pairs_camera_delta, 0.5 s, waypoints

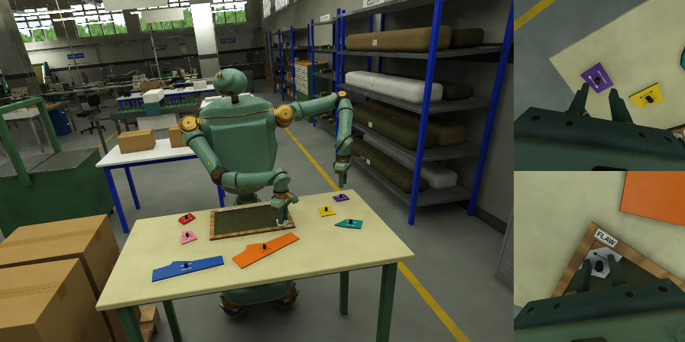R 120 221 1361, 10 92 39, -61 36 -70, 31. L 428 62 1488, 10 92 39, -54 38 -75, 37. Base. Camera 768, -9 -92 -39

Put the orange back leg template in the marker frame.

R: position x=-4 y=-25 z=-13 rotation rx=+0.0 ry=+0.2 rz=+0.2 grip=+3 | L: position x=+0 y=+0 z=+0 | base forward=+0 left=+0 turn_left=+0.0
